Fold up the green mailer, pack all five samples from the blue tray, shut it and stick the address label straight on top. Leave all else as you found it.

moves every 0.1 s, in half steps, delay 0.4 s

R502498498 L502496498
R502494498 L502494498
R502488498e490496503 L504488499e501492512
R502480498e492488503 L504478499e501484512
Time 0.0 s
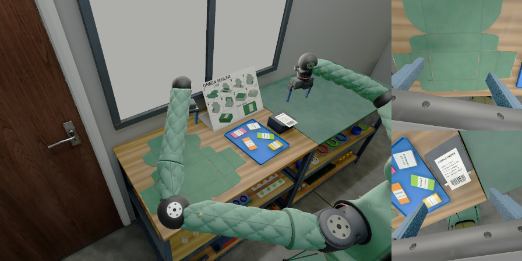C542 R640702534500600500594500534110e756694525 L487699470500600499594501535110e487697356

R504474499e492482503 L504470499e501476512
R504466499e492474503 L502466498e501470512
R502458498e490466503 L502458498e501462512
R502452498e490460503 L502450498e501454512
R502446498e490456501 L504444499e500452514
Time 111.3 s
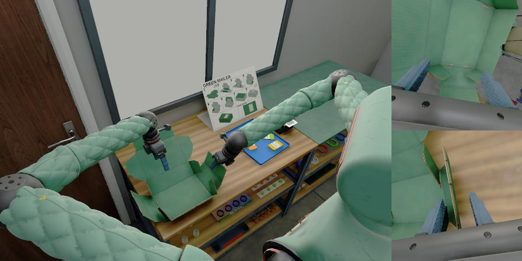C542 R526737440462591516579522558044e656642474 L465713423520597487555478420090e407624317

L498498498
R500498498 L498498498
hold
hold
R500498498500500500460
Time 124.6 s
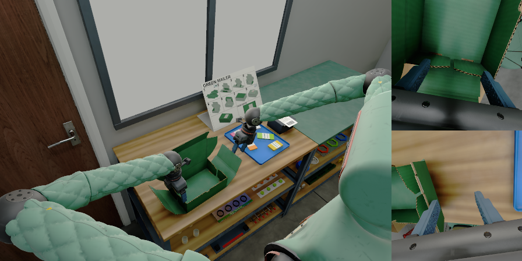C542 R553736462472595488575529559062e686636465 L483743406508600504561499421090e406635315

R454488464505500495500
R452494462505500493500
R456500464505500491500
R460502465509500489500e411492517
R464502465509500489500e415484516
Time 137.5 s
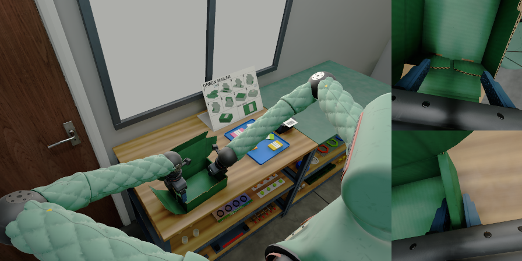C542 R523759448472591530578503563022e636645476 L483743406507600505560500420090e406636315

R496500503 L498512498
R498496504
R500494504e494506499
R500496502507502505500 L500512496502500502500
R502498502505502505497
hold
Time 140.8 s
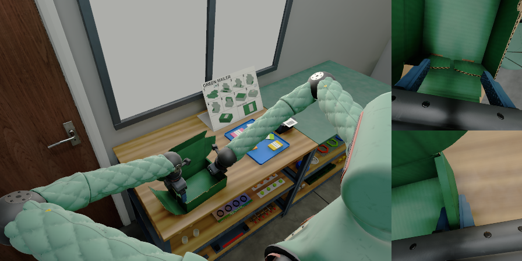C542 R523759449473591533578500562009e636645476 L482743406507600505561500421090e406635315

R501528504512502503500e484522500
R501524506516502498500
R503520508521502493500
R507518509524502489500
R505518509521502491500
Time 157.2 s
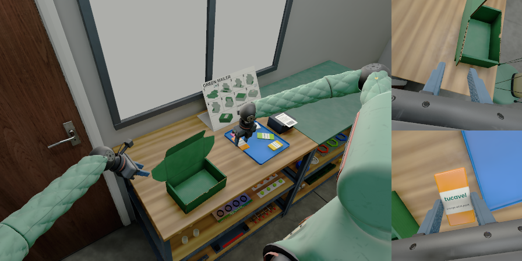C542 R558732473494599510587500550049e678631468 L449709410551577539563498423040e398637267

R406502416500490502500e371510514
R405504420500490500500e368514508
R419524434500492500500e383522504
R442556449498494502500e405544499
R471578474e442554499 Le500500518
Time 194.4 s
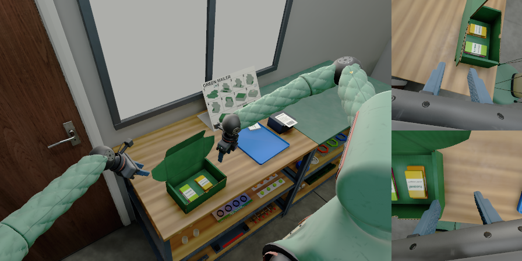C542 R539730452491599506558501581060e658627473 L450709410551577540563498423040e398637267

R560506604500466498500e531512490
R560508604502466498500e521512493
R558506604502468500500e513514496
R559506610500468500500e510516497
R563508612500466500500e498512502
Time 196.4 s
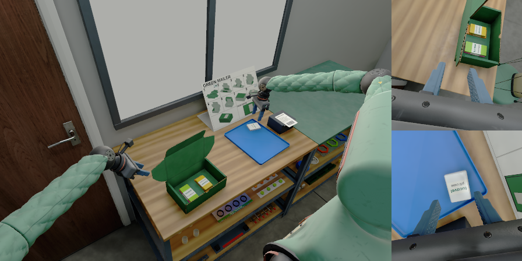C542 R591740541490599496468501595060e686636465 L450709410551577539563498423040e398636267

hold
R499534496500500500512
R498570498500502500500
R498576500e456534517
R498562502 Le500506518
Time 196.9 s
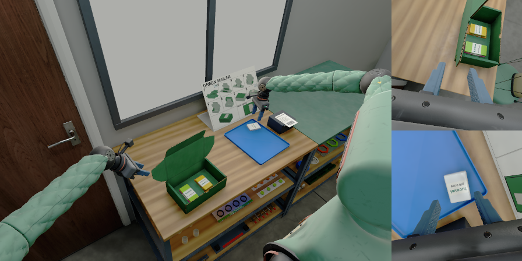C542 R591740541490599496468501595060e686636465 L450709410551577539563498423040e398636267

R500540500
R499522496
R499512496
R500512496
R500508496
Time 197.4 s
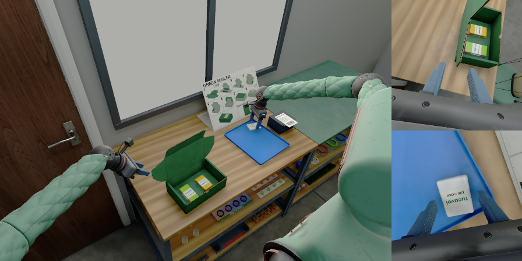C542 R590757542490599496469501595072e681642467 L450709410551577539563498423040e398636267

hold
hold
hold
R500498498500500500460
R500498498500500500460
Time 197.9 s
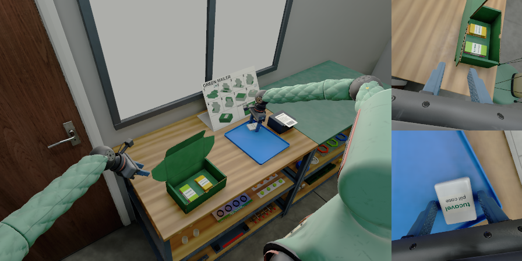C542 R590761541490599496469501595072e680645468 L450709410551577539563498423040e398636267

R500498498500500500460
R500496496500500500460
R500496496500500500490
R502498498500500500490
R500496498500500500490
hold
R497480496
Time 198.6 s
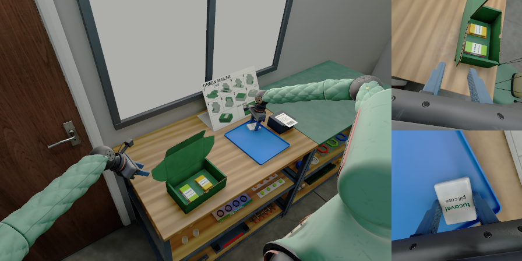C542 R590761541490599496469500595054e680645468 L450709410551577539563498423040e398636267

R493448489500502500500e494480503
R485418478500506500500e502466500
R474398465500508500500e504464499
R476414467500508500500
R490458483
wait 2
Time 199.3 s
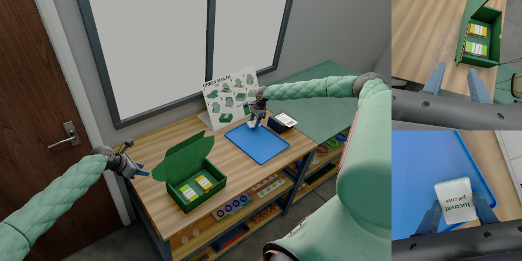C542 R588752539490599497471500596054e683640467 L450709410551577539563498423040e398637267

hold
R500496496
hold
R501492494
hold
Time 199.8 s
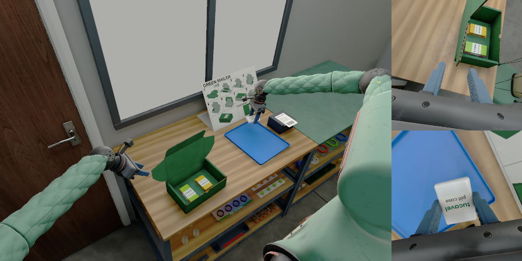C542 R585741535490599497475500597054e685636466 L450709410551577539563498423040e398637267

hold
hold
R478484453500512500500
R453470408500524500500e498484500
R443464390500528500500e487480504
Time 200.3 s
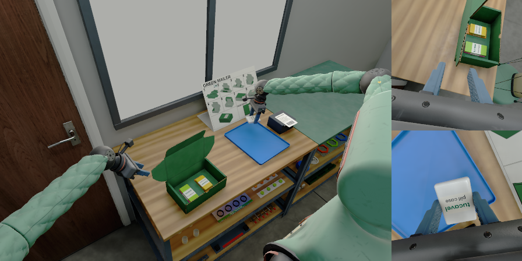C542 R585740535490599497475500597054e686636465 L450709410551577539563498423040e398637267

R441466388498528500500e483482506
R441474386498528500500e477488509
R442482382500530500500e468488512
R440488384500530500500
R438490384498528500500
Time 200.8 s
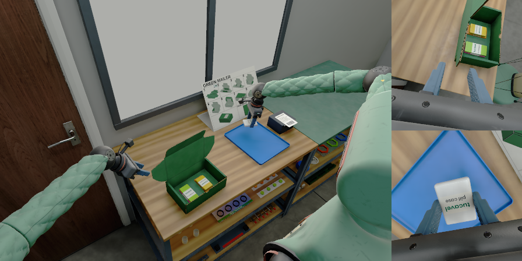C542 R577736519489599499489500599054e687632465 L450709410551577539563498423040e398637267

R440490384498528500500e443494521
R444488382500530500500e441492521
R443488388500528502500e429494522
R437490390498528502500e416496524
R430492401498528500500e400496526
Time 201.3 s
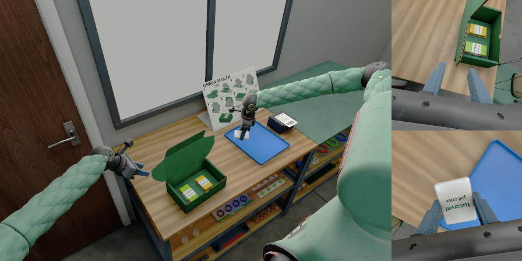C542 R560732488490599502517500599054e682629467 L450709410551577539563498423040e398637267

R419498405500528500500e386500526
R412500411500526500500e375510521
R408500412500524500500e367514516 Le498504516
R406498416500524502500e364510510
R405492418500526502500e365506504
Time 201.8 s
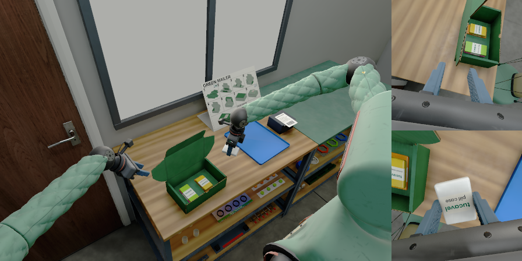C542 R543730458491599504543500590054e663626472 L450709410551577539563498423040e398637267

R411498419500526502500e368514496
R415500421500524502500e376518491
R420516428500522500500e383530488
R427536437500518500500e385540482
R453564458500512502500e417556484
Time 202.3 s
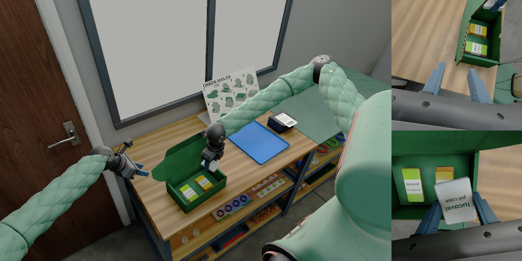C542 R517730434492599507564500577054e629627475 L449709410551577539563498423040e398636267

R482582480e455562490
R499586492e473564493
R502572498e479552493
R502554498
R498532498
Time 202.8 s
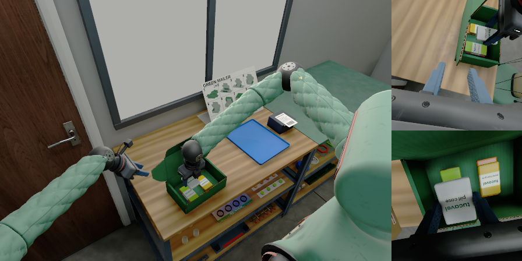C542 R497739417494599508577500564054e600634472 L449709410551577539563498423040e398636268

R498510500
hold
hold
hold
R502502500500500500514
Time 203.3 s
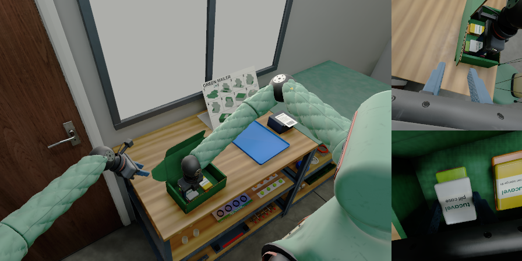C542 R495756415493599508577500564054e595645470 L449709410551577540563498423040e398636267

R502502500500500500511
hold
hold
R506476497
R513440494
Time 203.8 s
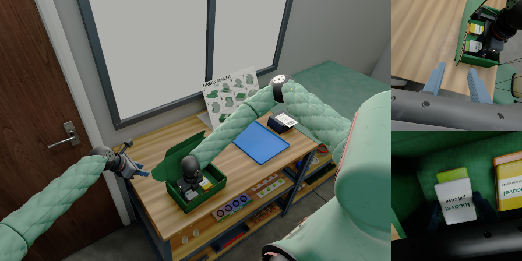C542 R495757415493599508577500564067e595646470 L449709410551577540563498423040e398636267

R520410498500498502500e523450509
R530390506500494502500e541432511
R548394520499482506500e575438515
R570418537497466510500e615460518
R588440553494454513500e649478516
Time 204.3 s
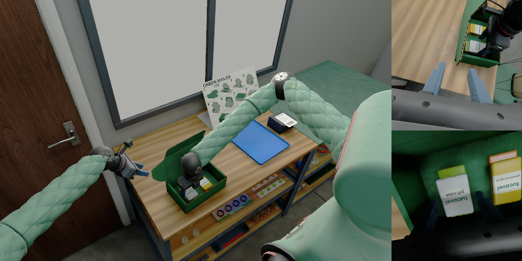C542 R496749415493599508577501564065e597643471 L449709410551577540563498423040e398636267

R597456560494448515500e662490508
R597466564496444518500e667496498
R594468568496442520500e667502486
R581470566496444520500e648512478
R562472568497446522500e622518475
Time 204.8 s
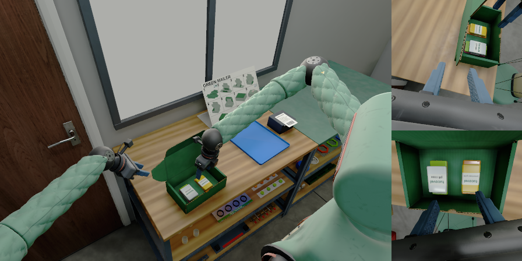C542 R513727424482598502555509583065e624628475 L449709410551577540563498423040e398637267

R548470570499446524500
R529468574499446526500e573536479
R513468574501446528500e557566483 Le498506514
R501466577502444532500e534580488
R491466575502444536500
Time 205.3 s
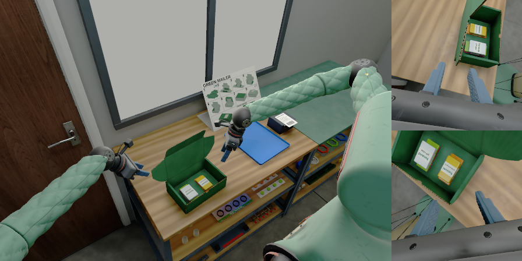C542 R535719443466593484502517598065e669628471 L449709410551577540563498423040e398637267

R471472571500450532500
R448480564501462524500
R446492544502476516500
R472496519501490508500
R496496501
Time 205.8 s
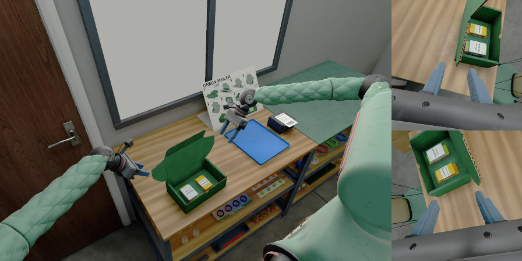C542 R535710465454581464449509586065e685642466 L450709410551577539563498423040e398637267

Re487496504
hold
hold
hold
hold
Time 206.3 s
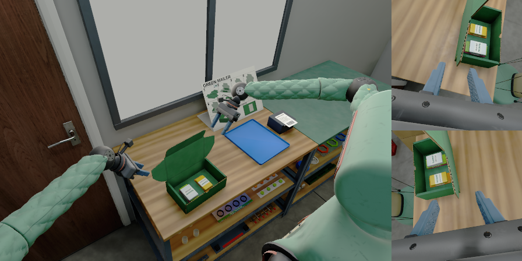C542 R527709473452576457436504577065e677647468 L449709410551577539563498423040e398637267

hold
R500498500
R502498502
R502498500
hold
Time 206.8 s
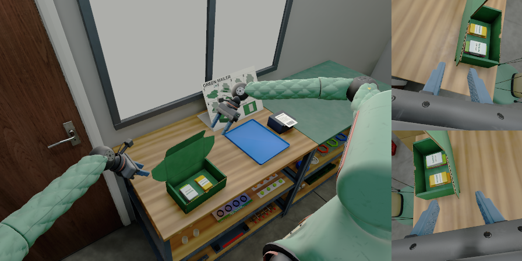C542 R527709473452576457436504577065e677646469 L449709410551577539563498423040e398637267

hold
R486522482500500500475 L519522508498500500500
R472546466498500498500 L538544519498498498500e500516552
R470552468 L538550521498498498500e499516556
R477542477 L530542518
R490520485 L519524508
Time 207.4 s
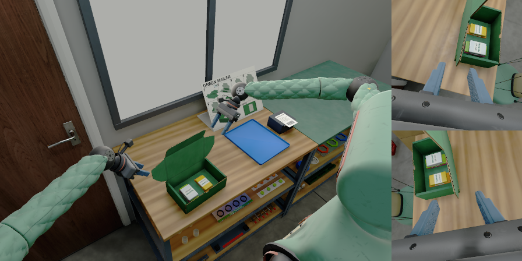C542 R527709474452576457436503577065e676646469 L449709410551577539563498423040e398637267

R501502492
L504494497
hold
hold
hold
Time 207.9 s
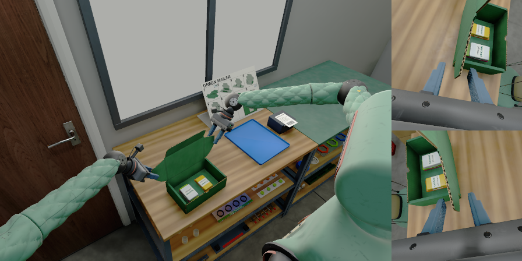C542 R520720467453576456436505577040e670651470 L457721415551577539564496423040e398640276

R500500500
hold
hold
hold
R502496498500500500460 L500496498500500500460
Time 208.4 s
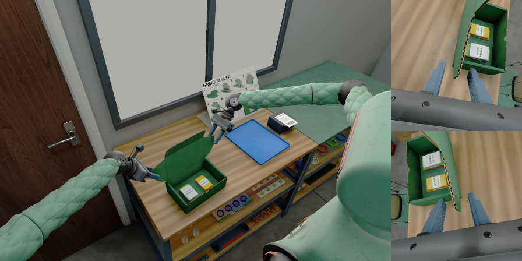C542 R521720467453576456436505577040e670651470 L457720415551577539564496423040e398640276

L500498498
R500498500
hold
hold
hold
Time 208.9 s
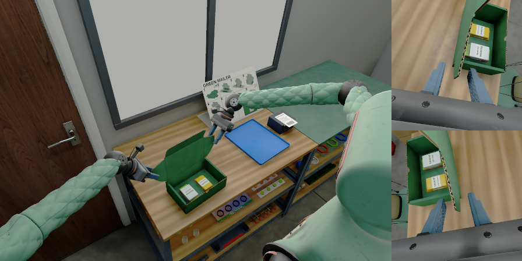C542 R521720467453576456436505577040e670651470 L457720415551577539564496423040e398640276

hold
hold
R505498493502512500500 L507496495500488502500
R512498483504536500500e527486493 L514498488501466504500
R517498476504548500500e537478490 L520498482501454504500
R515500474504544500500e527480493 L524498483501456504500
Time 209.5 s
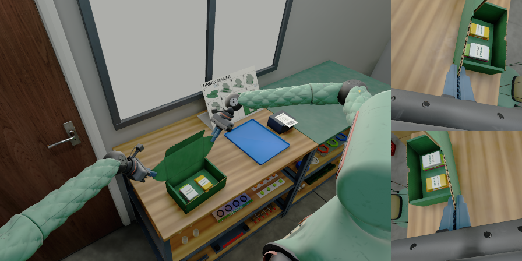C542 R520720467453576456436505577002e670651470 L457720415551577539564496423002e398640276

R513500477504540500500e515484496 L522498487502460502500e501486506
R509502477504538502500e508486497 L522500489502460502500e498518498
R505504476504540502500e508504497 L520500488502460502500e497554494
R505504472504540502500e509536495 L522502489502458502500e501572494
R506506470504544502500e509560493 L524502489504454502500
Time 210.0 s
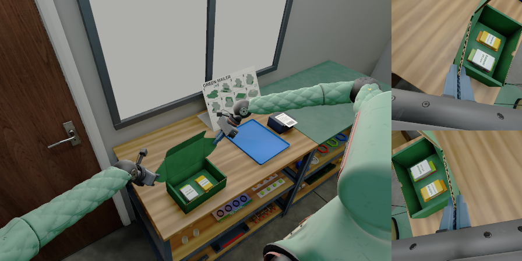C542 R524720463440577477465502594002e678647468 L461720411534577554585499448002e399633272

R508506471503546504500e501568492 L528500489506452503500
R506506470503548506500 L531500494508450503500
R502506470503552506500 L534502498508448501500
R498506469503554508500 L532504500510448501500
R494506469503554508500 L532504498512446501500e514562582
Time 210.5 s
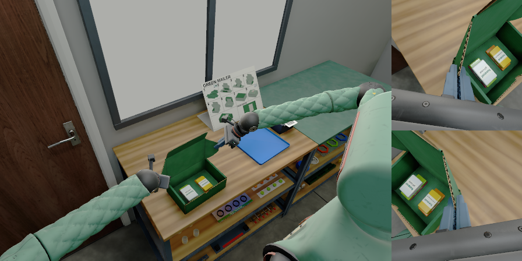C542 R525720456434575506505497600002e685651465 L467720408506575566599503487002e399645269

R491506471503554510500 L532506500512446499500e519560591
R490506471503552510500 L530506506512448499500e526560598
R487506472503552512500e412564507 L529506508512448499500e532562599
R487508474502550514500 L528504505514452500500e537560591
R493510475506536515500 L526506499516464504500
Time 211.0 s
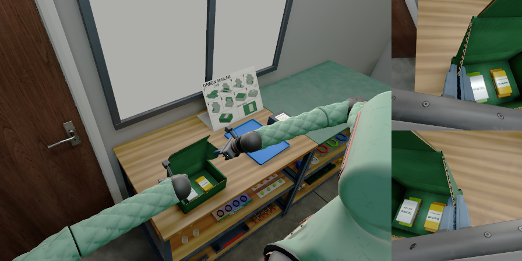C542 R525722449440569541554497584002e678668465 L475722408470569566593504537002e401661284

R501514476512520516500 L521510491519480510500
R509518479518506518500 L516514484520494515500
R512522481522498517500 L512518481522502519500e510524503
R514526486526494517500 L511524479523506523500e508518501
R514530488528494520500 L510526481525508525500e508522499
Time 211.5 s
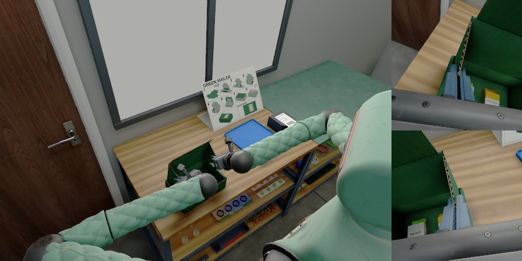C542 R523724443454559567584503555002e658685466 L482724409443559557569497572002e409677308

R513532490530494520500e522528483 L508528483525508527500e508522501
R513532490530492518500e518526482 L506528485525508527500
R511532491528494516500e514526484 L503524488521506525500e511534491
R509528491523496513500e506524487 L503520490520504521500e515548478
R507518493513498508500 L503512492e510534483
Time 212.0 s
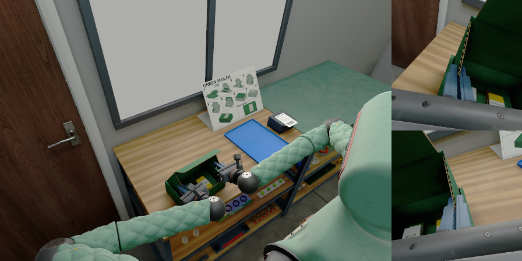C542 R526730439444532576581505558002e662695461 L485730405435532569572495569002e412685310

L500502496504500502500
R502504496
hold
hold
hold
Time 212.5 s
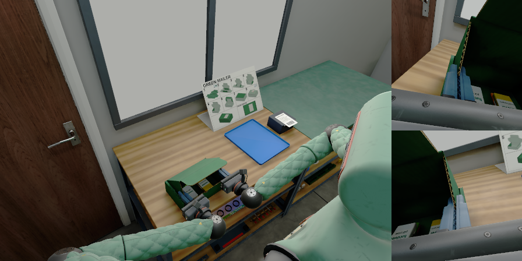C542 R527736438438508578578503562002e666701457 L486736403435508575575497566002e415694307

L500496498
L502494498
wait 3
R500504498500500498540
R500504498500500498540
R500504498498500498540
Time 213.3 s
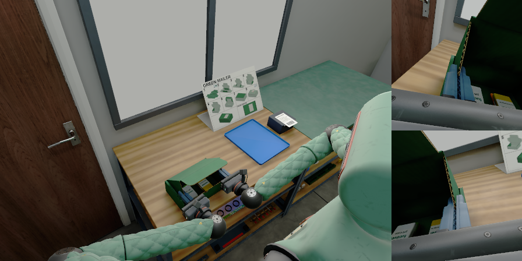C542 R528736437438508578578503562002e666701457 L486736403434509575575497566002e415694307

R500500498498500498540
R500498498500500498536
R502498498
hold
hold
hold
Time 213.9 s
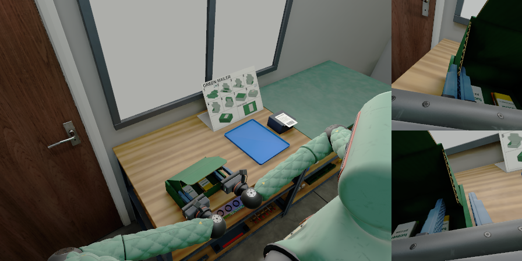C542 R527736437438509578578503562042e666701457 L486736403435510575575497566002e415694307

hold
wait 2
R512494487
R537488462498496500500e525494495
R554484466492488499500e561466497
R560480505484478498500e601424500 L500496496
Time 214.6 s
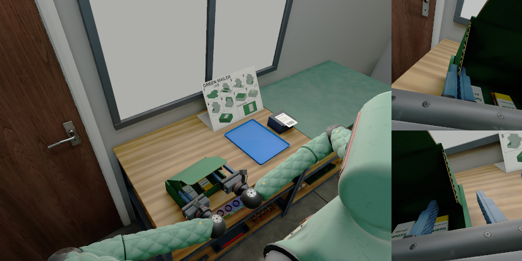C542 R528736437438509578578503562068e666701457 L486736403435510575575497566002e415694307

R558476539478470495500e629388498
R544474550475464487500e629382486
R525466555477460473500e614390478
R510462552482462468500e581410482
R495462538490466469500e539432495
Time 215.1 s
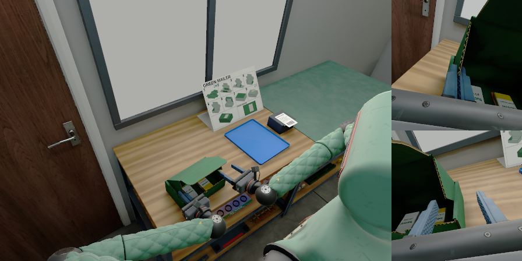C542 R539733435430516569571507570068e680693456 L486736403435509575575498566002e415693307

R485464526494470469500e507446509
R481466522496472467500e488454517
R482466512498472468500e477456521
R482464502498470468500e469456526
R482466496498470466500e462464530
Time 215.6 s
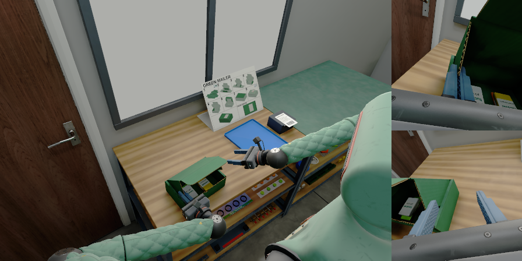C542 R544725448419545539546505589068e705667452 L486735403435509575575498566002e415693306

R479464487498466464500e449466534
R475460475499458462500
R470456464501454458500
R463456453502450454500
R454458444500448450500
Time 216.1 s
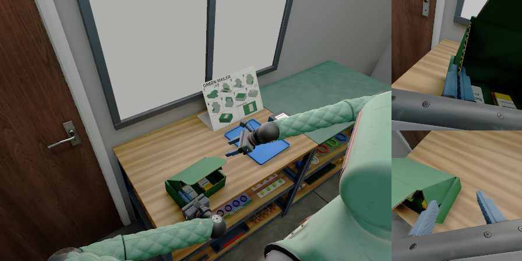C542 R539716451430569517520497598068e701655457 L486736403434509575575497566002e415694307

R446474433498450451500e338470553
R441488424496454451500e323502543
R435500422496458453500e317534532
R429504423495462457500e309532517
R434516431495466461500e324516505
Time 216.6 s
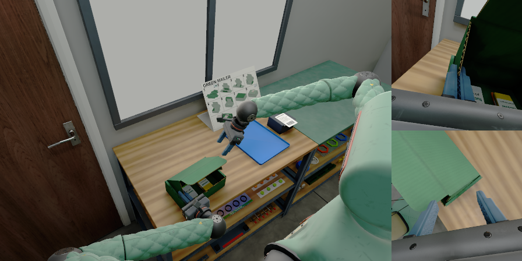C542 R529705440462592492473498596068e676641469 L486736403435510575575498566002e415694307

R439526442496470467500
R458544467500480480500
R481554492505492495500
R496556503511498507500
R501550506520500517500
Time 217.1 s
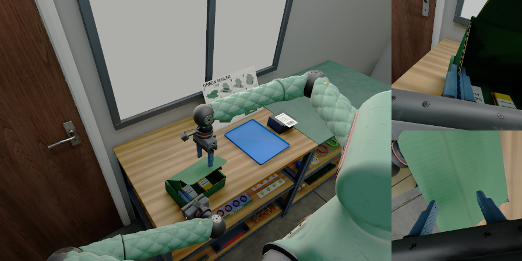C542 R511708421507598481443520580068e628643476 L486736403435509575575498566002e415694307

R501544506527502523500
R497540508535500528500e512506501
R497526508529500524500e508502501
R500516504e504506500
hold
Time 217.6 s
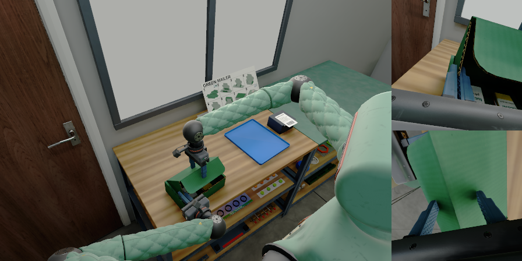C542 R506722419507599492438511578068e615649475 L486736402434509575575498566002e415694307

hold
L502494500502500500514
hold
hold
hold
